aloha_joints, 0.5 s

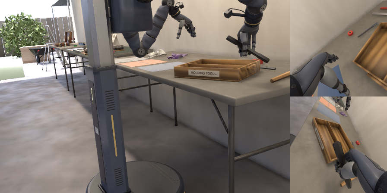R joints 8 94 -31 110 121 -42 -62, 400 -381 934, 0 0 -100, 50 87 0, 0, tips 16 46 121, 21 54 125, 4 52 123, -13 56 121, -28 54 109. L joints 24 5 -20 129 1 -115 21, 475 131 1003, 0 0 -100, -100 0 0, 96, tips 15 12 123, 21 -106 124, 4 -106 125, -13 -107 122, -28 -104 102. Torso joints 738. Base. Camera -523 -1251 1086, 43 87 -25, 88 -46 -8
[0.420, 0.096, -0.347, 2.249, 0.012, -2.004, 0.365, 1.00, 0.015, 0.012, 0.123, 0.021, -0.106, 0.124, 0.004, -0.106, 0.125, -0.013, -0.107, 0.122, -0.028, -0.104, 0.102, 0.136, 1.642, -0.546, 1.919, 2.115, -0.738, -1.083, 0.00, 0.016, 0.046, 0.121, 0.021, 0.054, 0.125, 0.004, 0.052, 0.123, -0.013, 0.056, 0.121, -0.028, 0.054, 0.109, 0.738, 0.000, 0.000, 0.000]

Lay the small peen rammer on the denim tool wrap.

[0.419, 0.097, -0.344, 2.247, 0.015, -2.002, 0.363, 1.00, 0.015, 0.012, 0.123, 0.021, -0.106, 0.124, 0.004, -0.106, 0.125, -0.013, -0.107, 0.122, -0.028, -0.104, 0.102, 0.136, 1.636, -0.541, 1.921, 2.103, -0.742, -1.073, 0.00, 0.018, 0.059, 0.115, 0.020, 0.042, 0.121, 0.004, 0.049, 0.122, -0.013, 0.055, 0.121, -0.027, 0.053, 0.109, 0.738, 0.004, 0.000, 0.057]
